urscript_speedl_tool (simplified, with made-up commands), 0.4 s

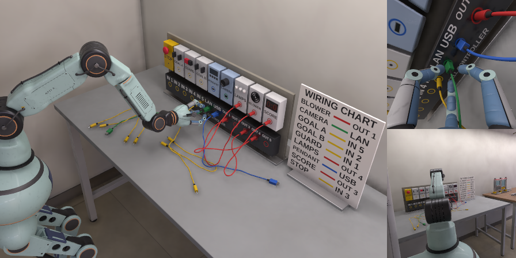R 25 970 1462, 75 22 62, -17 97 -14, 32, tips 0 -24 147, 21 12 147, -21 12 146. Base. Camera 1044, 0 59 81, 100 1 0

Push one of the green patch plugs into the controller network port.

speedl(in_tool([-0.006, -0.045, -0.044, 0.00, -0.05, -0.06]), a=5)
rq_move(200)
set_thumb([0.000, 0.000, 0.000])
set_index([-0.002, -0.002, 0.000])
set_middle([0.000, 0.000, 0.002])
set_base([0.000, 0.000, 0.000])
